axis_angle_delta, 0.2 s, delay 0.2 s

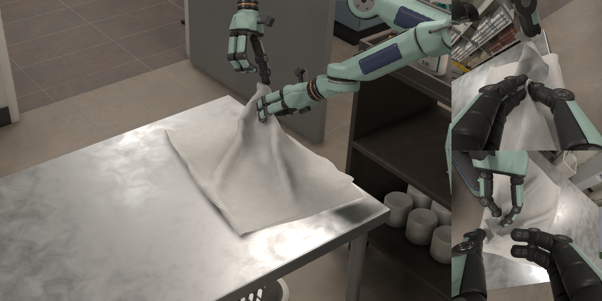R 734 -338 180, -7 60 -80, 53 70 48, 53, tips 0 -92 177, 15 -16 152, -15 -16 151. L 674 -322 69, 74 -26 -62, -62 -62 -48, 0, tips 0 6 177, 15 -6 179, -15 -5 179. Camera 483 1478 1191, 14 -81 -57, -99 -17 0

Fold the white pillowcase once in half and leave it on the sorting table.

right position: -0.8 1.7 -0.3; rotation: -0.39 -0.32 0.86 15.3; gripper: 5.4; thumb: 0.0 0.0 0.0; index: 0.0 0.0 0.0; middle: 0.0 0.0 0.0
left position: -0.1 0.6 -0.4; rotation: -0.74 -0.67 -0.08 0.1; thumb: 0.0 -2.4 -1.4; index: 0.0 2.0 -1.0; middle: 0.0 2.0 -1.0
